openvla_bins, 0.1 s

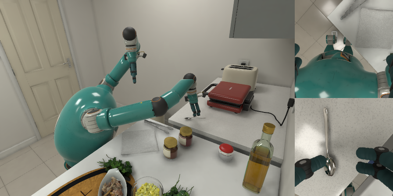R 302 101 1046, 24 90 37, 1 38 -93, 40, tips 0 -33 133, 12 24 131, -12 24 131. L -78 -125 965, 7 90 42, 10 42 -90, 126, tips 0 75 145, 12 -74 147, -12 -74 147. Camera 614, -7 -90 -43

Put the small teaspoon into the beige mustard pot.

133 128 131 130 129 130 63 128 129 128 128 127 128 128 127 128 128 128 128 128 128 128 255 128 128 128 128 128 128 128 128 128
